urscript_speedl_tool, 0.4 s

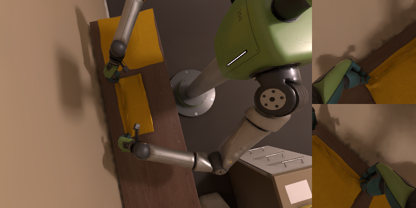R -235 840 228, 15 98 -16, -87 5 -49, 0, tips 16 44 123, 24 55 125, 6 53 124, -10 43 56, -22 41 51. L -162 841 -98, 4 98 18, 99 -6 9, 0, tips 15 -44 125, 26 -50 126, 8 -52 128, -10 -43 56, -22 -41 51. Camera 885, -1 100 10, 100 1 0

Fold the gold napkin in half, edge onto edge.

speedl(in_tool([-0.008, 0.014, 0.025, -0.01, 0.00, 0.02]), a=5) # right
rq_move(255) # right
set_thumb([-0.002, -0.020, 0.008]) # right
set_index([0.003, 0.009, 0.005]) # right
set_middle([0.001, 0.010, 0.005]) # right
set_ring([0.000, 0.002, -0.004]) # right
set_little([0.000, 0.000, 0.000]) # right
speedl(in_tool([-0.004, -0.012, 0.025, 0.00, 0.00, 0.00]), a=5) # left
rq_move(254) # left
set_thumb([0.000, 0.000, 0.000]) # left
set_index([0.000, 0.000, 0.000]) # left
set_middle([0.000, 0.000, 0.000]) # left
set_ring([0.000, 0.000, 0.000]) # left
set_little([0.000, 0.000, 0.000]) # left
